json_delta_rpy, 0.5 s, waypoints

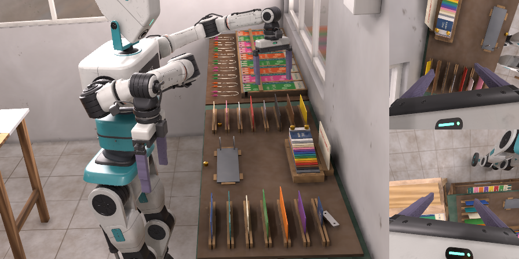R 329 -501 320, 0 0 -100, 0 100 0, 128. L 540 348 263, 5 -13 -99, -82 -56 3, 128. Base. Camera 783 -1562 1039, -27 85 -46, 96 26 -7

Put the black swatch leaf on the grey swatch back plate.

{"right": {"position": {"x": -10.2, "y": -6.8, "z": 0.1}, "rotation": {"roll": -1.1, "pitch": 1.7, "yaw": 1.7}}, "left": {"position": {"x": -20.7, "y": 160.3, "z": -74.2}, "rotation": {"roll": 7.2, "pitch": 2.6, "yaw": -21.7}}}
